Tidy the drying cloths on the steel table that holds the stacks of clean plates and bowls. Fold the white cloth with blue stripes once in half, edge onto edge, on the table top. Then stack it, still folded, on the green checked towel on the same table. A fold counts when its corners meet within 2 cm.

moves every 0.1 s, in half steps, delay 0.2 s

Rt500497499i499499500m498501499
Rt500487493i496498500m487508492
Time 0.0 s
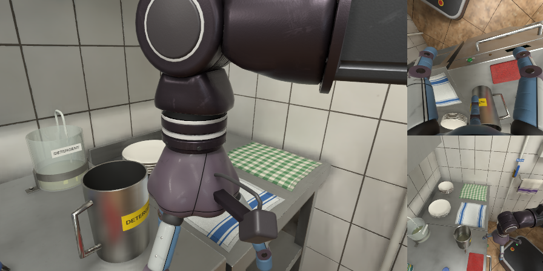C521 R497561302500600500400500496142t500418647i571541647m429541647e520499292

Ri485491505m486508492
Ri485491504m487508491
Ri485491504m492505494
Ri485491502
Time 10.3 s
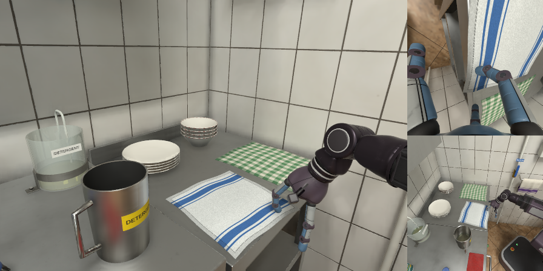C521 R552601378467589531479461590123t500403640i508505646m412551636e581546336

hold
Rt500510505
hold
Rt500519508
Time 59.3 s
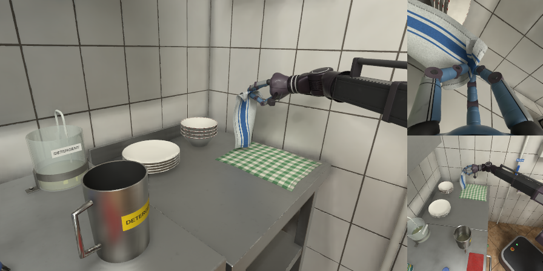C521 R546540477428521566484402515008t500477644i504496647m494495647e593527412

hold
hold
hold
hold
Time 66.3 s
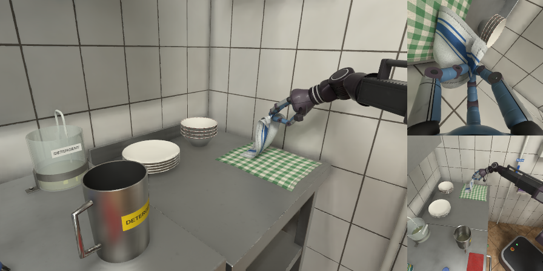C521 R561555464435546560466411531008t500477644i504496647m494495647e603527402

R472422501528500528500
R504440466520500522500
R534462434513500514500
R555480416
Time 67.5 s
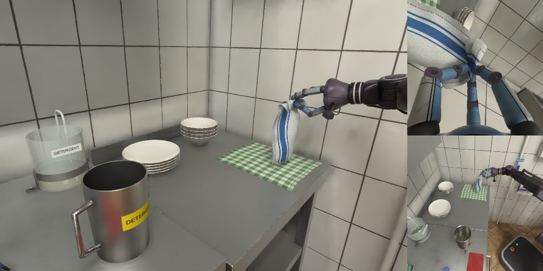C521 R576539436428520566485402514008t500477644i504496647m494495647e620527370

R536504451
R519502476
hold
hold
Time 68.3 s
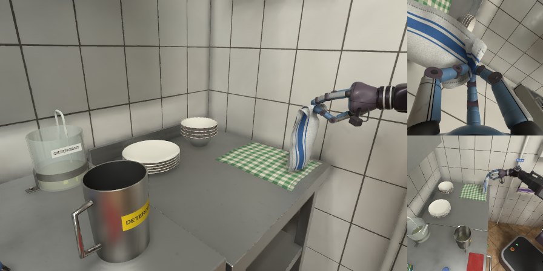C521 R584540426428521566485402514008t500477644i504496647m494495647e626527361

hold
hold
hold
hold
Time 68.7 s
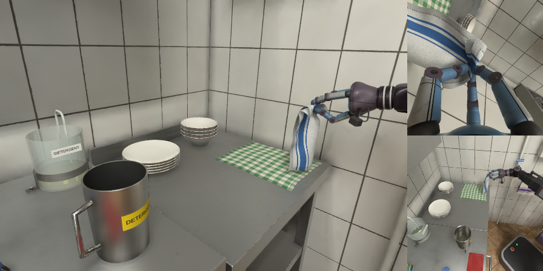C521 R584540426428521566485402514008t500477644i504496647m494495647e626527361

hold
hold
hold
hold
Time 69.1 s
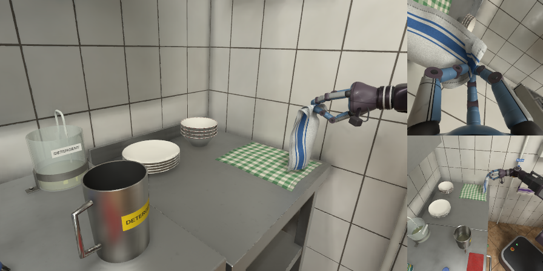C521 R584540426428521566485402514008t500477644i504496647m494495647e626527361

hold
hold
hold
hold
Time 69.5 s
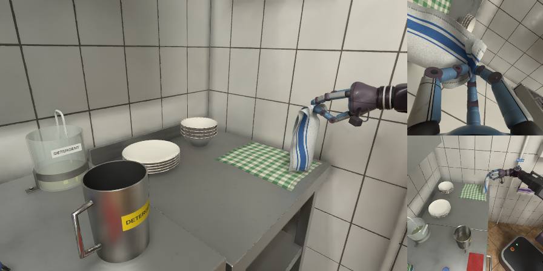C521 R584540426428521566485402514008t500477644i504496647m494495647e626527361

hold
hold
hold
hold
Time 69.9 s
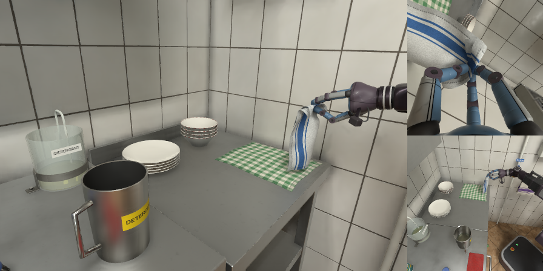C521 R584540426428521566485402514008t500477644i504496647m494495647e626527361

hold
hold
hold
hold
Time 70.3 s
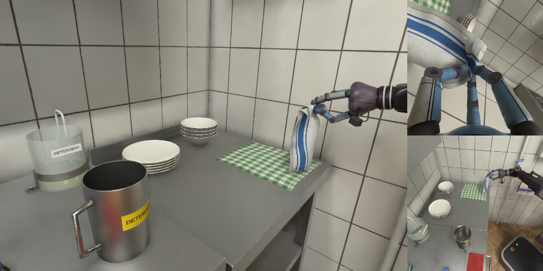C521 R584540426428521566485402514008t500477644i504496647m494495647e626527361

hold
hold
hold
hold
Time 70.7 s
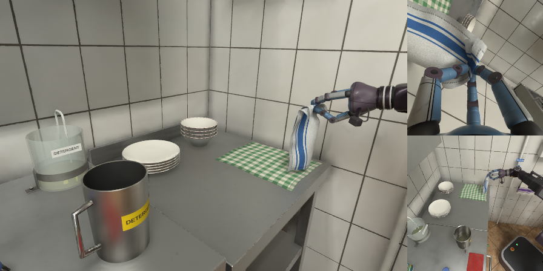C521 R584540426428521566485402514008t500477644i504496647m494495647e626527361

R492522507493500492500
R483540516486500484500
R471546530484500483500
R464538540487500486500
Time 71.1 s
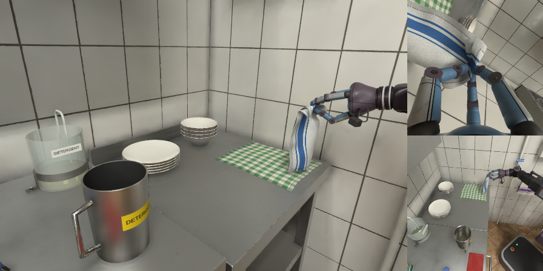C521 R583541427429524566483403516008t500477644i504496647m494495647e625527361

R458528546490500488500
R455524549491500491500
R456524547491500491500
R456526545489500490500
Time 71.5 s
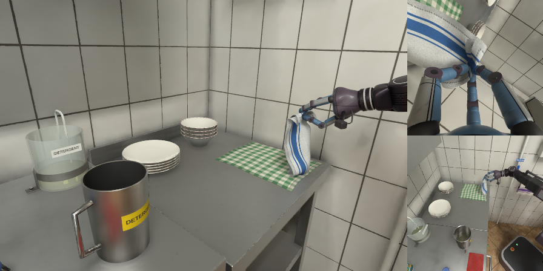C521 R576548434431535564474406523008t500477644i504496647m494495647e618527370

R459528544490500488500
R459530544489500487500
R461534545487500486500
R462536543485500485500
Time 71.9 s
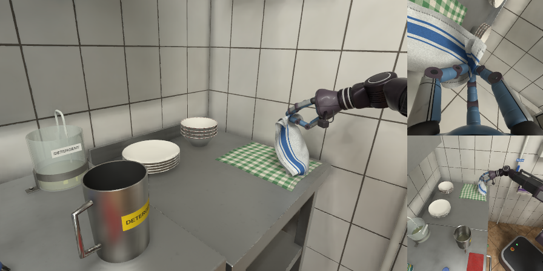C521 R570552440433541562469409528009t500477644i504496647m494494647e613527376

R463538542484502483500
R466538539486502484500
R475528527489500487500
hold
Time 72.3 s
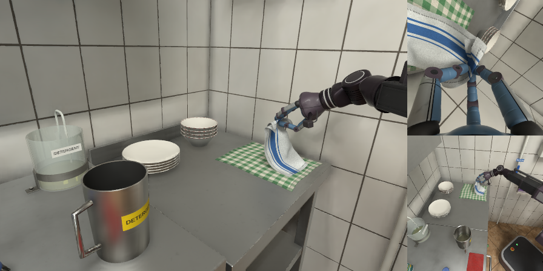C521 R563559447437552558462415535009t500477644i504496647m494494647e605527386

hold
hold
hold
hold
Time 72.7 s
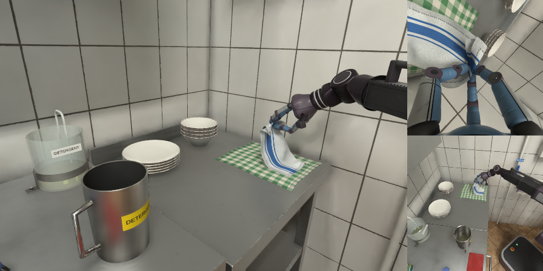C521 R561561450439556556458417538009t500477644i504496647m494494647e601527390

hold
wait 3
R491516518492502494500
R482532536485504485500
R474546550479506480500
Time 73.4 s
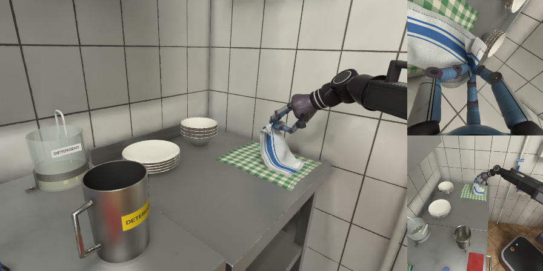C521 R561562450439557556458417538009t500477644i504496647m494494647e601527390

R473550556476506476500
R472552553473506475500
R472554553472506472500
R472556553468506470500
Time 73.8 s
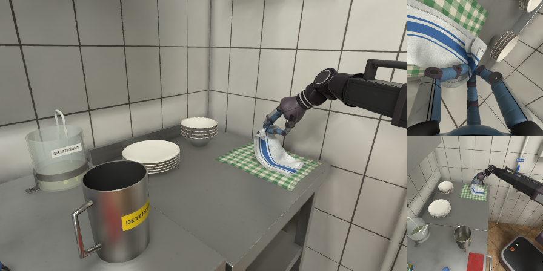C521 R557569457448569551451427548009t500477644i504496647m494494647e594527400

R472554551469504468500
R475550543468504470500
R479544536468502470500
R483538529468502470500
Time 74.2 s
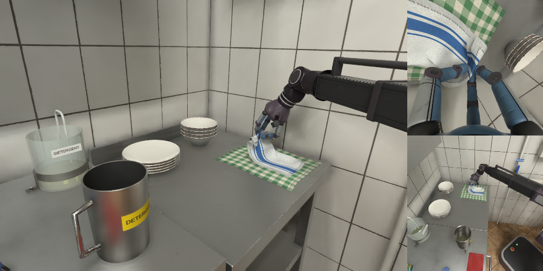C521 R553578465462584539441446561009t500477644i504496647m494494647e582527415

R484532526466502469500
R485528524466502469500
R485522524467502472500
R484516526467502472500
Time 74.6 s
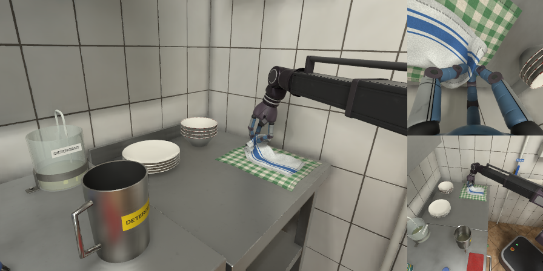C521 R550586470481596520434472570009t500477644i504496647m494494647e568527433

R485512524469502473500
R491506518477502479500
hold
R496500503
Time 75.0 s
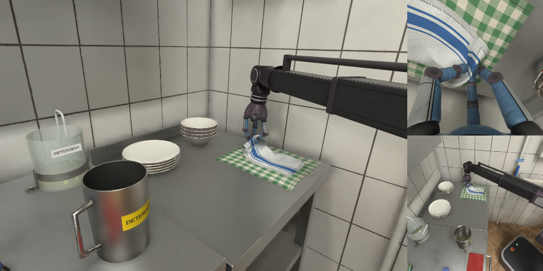C521 R548588474496600504432494574009t500477644i504496647m494494647e557527447

hold
hold
hold
hold
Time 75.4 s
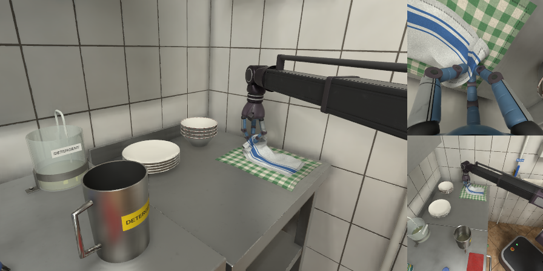C521 R548588474498600502433497574009t500477644i504496647m494494647e556527449

R500504500
R500516500e501516498
R500532500e501532498
R500540500e501540498
R500536500e500536500
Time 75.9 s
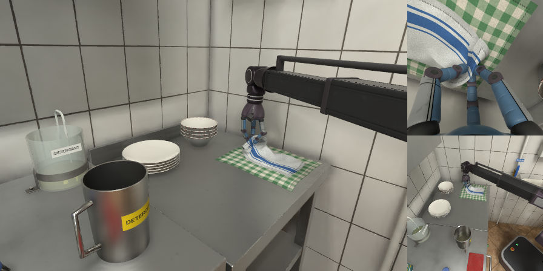C521 R548589474498600502433497574009t500477644i504496647m494494647e556527449

hold
hold
hold
hold
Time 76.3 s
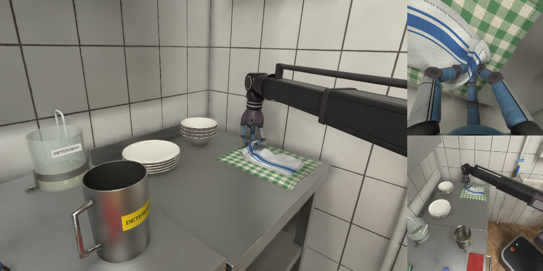C521 R547595474498600502433497574009t500477644i504496647m494494647e556533449

hold
Rt500488503i501507501m500508501
hold
Rt500488503m500508501
Rt500490500i503504500m498505500
Rt500491500i503503500m498504500
Rt500492499i503503500m497503500
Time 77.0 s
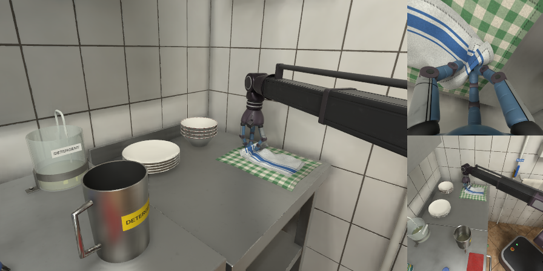C521 R547595474498600502433497574018t500464647i507503649m493502649e556533449

Rt500496500i504502500m497503500
Rt500498500i504502500m497502500
Ri504502500m496502500
Ri504502500m496502500
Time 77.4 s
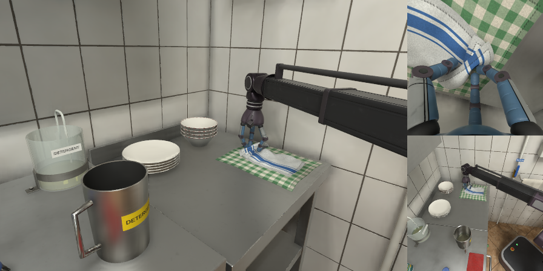C521 R547595474498600502433497574030t500456646i511506649m490506649e556533449

Ri504502500m496502500
Ri504502500m496502500
Ri504502500m496502500
Ri503502499m497502499
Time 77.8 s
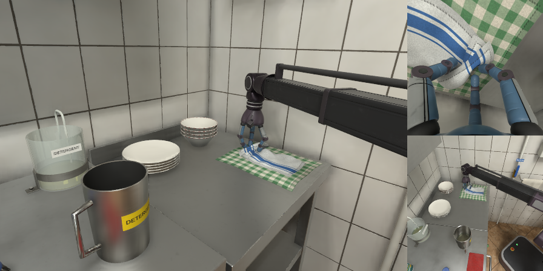C521 R547595474498600502433497574037t500455647i515508648m486508649e556533449

Ri503502499m497502499
R502504501i503502499m497502499
R502506501i503502499m497502499
Ri503502499m497502499
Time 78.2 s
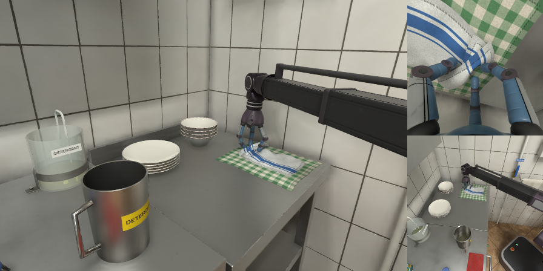C521 R547595474498600502433497574042t500455647i518510648m482510648e556533449

R500502500i504502499m497502499
Ri504503500m496503500
Ri505503500m495503500
Ri506503500m495503500
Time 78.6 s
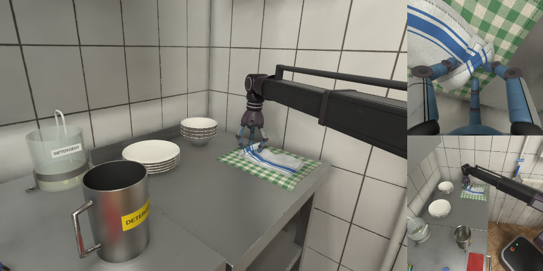C521 R548596474498600502433497574047t500455647i522513646m479512646e556534449

Ri506503500m494503500
Ri506503500m494503500
Ri506504500m494503500
R500498500508500506500i506504500m494504500
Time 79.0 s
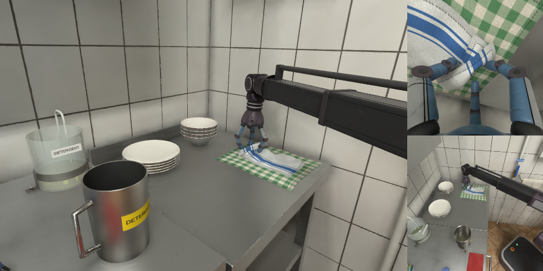C521 R548596474498600502433497574057t500455647i528516646m473516646e556534449

R496496503519498515500i506504500m494504500
R489494512520500517500i505503500m494504500
R478494525516500513500i504502500m495503500
R472496537508502506500
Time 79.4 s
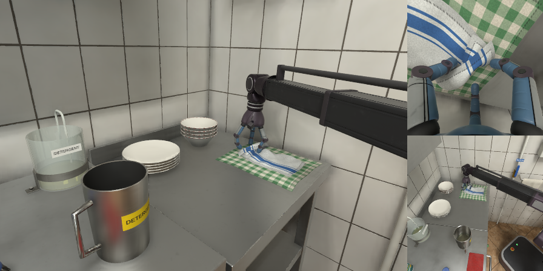C521 R547595474493599508433490573069t500455647i536521646m465520647e559534445

R466498543504504505500
R466498543504504505500
R468498544506504505500
R468496544506504505500
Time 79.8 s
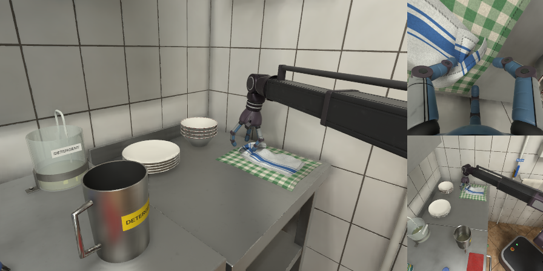C521 R543595479489599513434483573074t500455647i539522646m461522647e557534448

R471496543506502505500
R476496533506502505500
hold
hold
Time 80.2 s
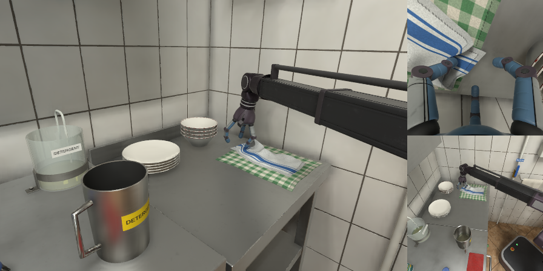C521 R537594487487598516436479574074t500455647i539522646m461523647e553534453

hold
R502500501500500500500
hold
R502498501
R500486500e499486502
R500468500e500468500
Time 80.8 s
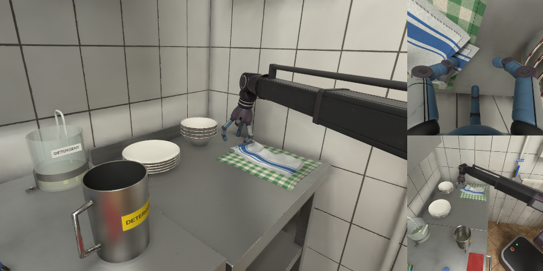C521 R536594489485597518437477574074t500455647i539522646m461523647e552534454

R500448500e501454498
R500434500e502444496
R500430500e502442496
R500434500e501442498
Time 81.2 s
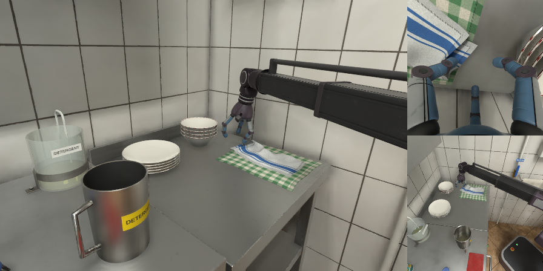C521 R536589489485597518437477574074t500455647i539522646m461523647e552530454

R500444500e496444503
Re496462503
R500482500
hold
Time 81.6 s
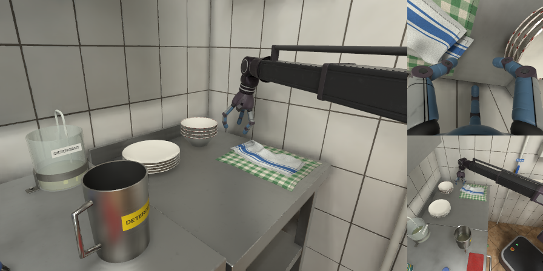C521 R536579489485597518437477574074t500455647i539522646m461523647e552520454

hold
hold
Rt500488500i495497501m505497501
Ri497498502m503498502
Rt500488500i497498502m503498502
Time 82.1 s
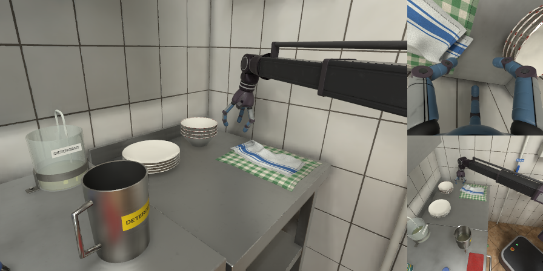C521 R536578489485597518437477574075t500452647i538522647m462522647e552518454

Rt500491499i497498501m503498501
Rt500493500i497498502m503498502
Rt500495500i496498501m504498501
Rt500496500i496498501m504497501
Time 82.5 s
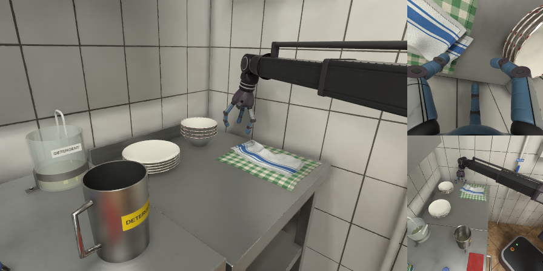C521 R536578489485597518437477574078t500438646i534519649m466520649e552518454

Rt500496500i494497500m506497500
Rt500496500i494497500m506497500
Rt500497500i494496499m506496499
Rt500497500i494496499m506496499
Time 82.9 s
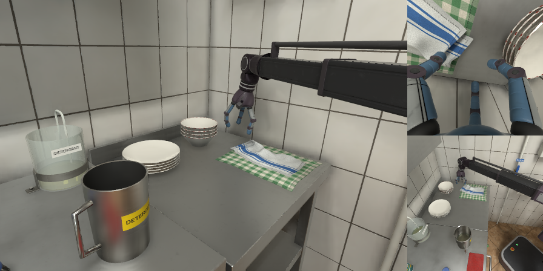C521 R536578489485597518437477574073t500433647i528516650m472516650e552518454

Ri494496499m506496499
Rt500499500i494497499m506497499
Ri494497499m506497499
R501502494494504495500i494497499m506497499
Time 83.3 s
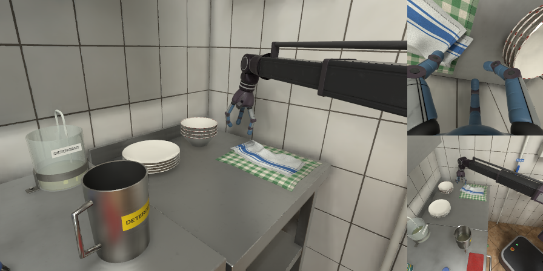C521 R536578489485597518437477574063t500430647i521512649m479512649e552518454

R501508480483510489500i495497499m506497499
R501510467473514482500i495497499m506497499
R502510461468516479500i496497499m504497499
R501504458465518475500i497498499
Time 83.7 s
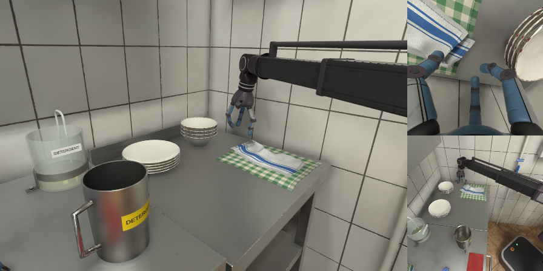C521 R536579486491599511439486578053t500430647i515509647m486509647e550518456

R501498458465518475500
R500496464471516478500
hold
R503498490
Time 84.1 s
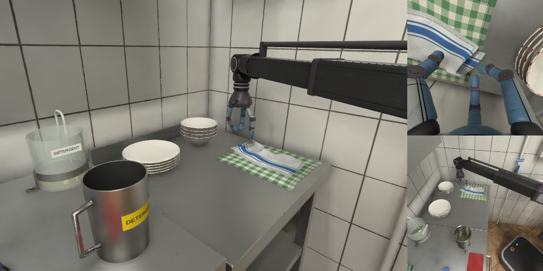C521 R537579480503600495446506584049t500430647i512507647m488507647e544518459

hold
hold
hold
R496500503501504503500
R495500506503508504500
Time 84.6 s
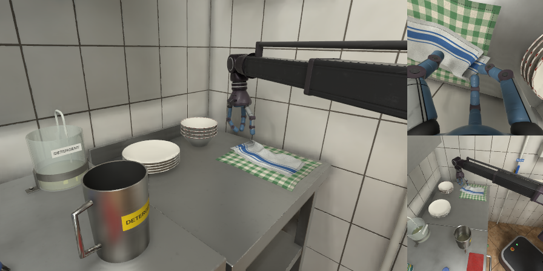C521 R537579477507599489449513585049t500430647i512507646m488507647e541518460

R495500506503508504500
hold
hold
hold
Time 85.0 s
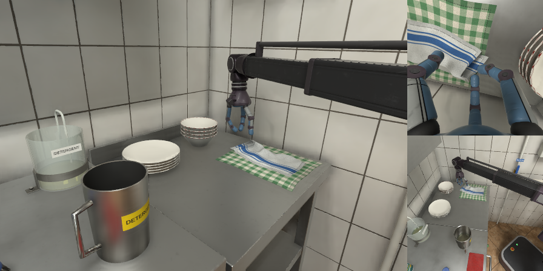C521 R536579478505599490452511587049t500430647i512507646m488507647e542518461

R500500500
R500508500e500510500
R500524500e500526500
R500546500e500540500
R500562500e501554498
R500572500e501558498
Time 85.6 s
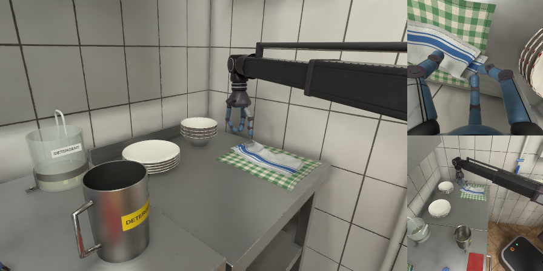C521 R536581478505599490452511587049t500430647i512507646m488507647e542521461

R500572500e501558498
R502568501e500558500
R502558501e499558502
hold
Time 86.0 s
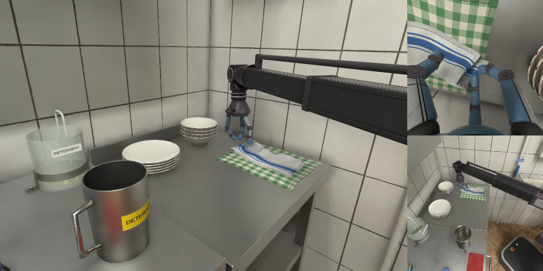C521 R536591478505599491452510587049t500430647i512507646m488507647e542531460

hold
R500504500
hold
hold
